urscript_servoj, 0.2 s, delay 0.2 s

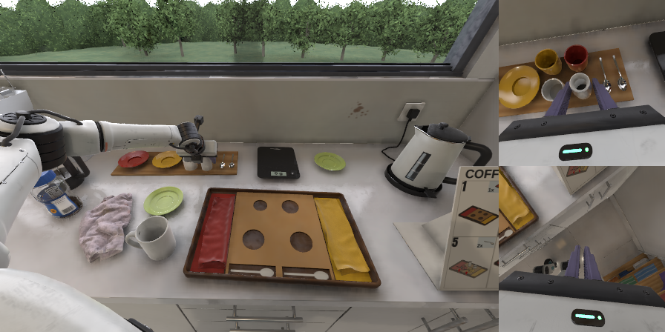R joints 66 77 -57 140 86 -98 78, 326 -302 148, 14 -5 -99, -31 -95 0, 10. L joints 86 56 -108 78 -124 48 -113, 645 475 43, 54 27 -80, 44 -90 0, 52. Torso joints 400. Base. Head 26 39. Camera 147 37 530, 70 34 -63, 44 -90 0
servoj([1.1590, 1.3522, -0.9995, 2.4449, 1.4961, -1.7169, 1.3633]) # right
rq_move(235) # right
servoj([1.5054, 0.9834, -1.8819, 1.3545, -2.1648, 0.8420, -1.9713]) # left
rq_move(151) # left
set_torso([0.400])
set_base([0.000, 0.000, 0.0000])
set_head([0.4511, 0.6803])

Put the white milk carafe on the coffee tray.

servoj([1.4979, 0.9725, -1.8816, 1.3347, -2.1611, 0.8325, -1.9764]) # left
rq_move(163) # left
set_base([0.000, 0.000, -0.0005])
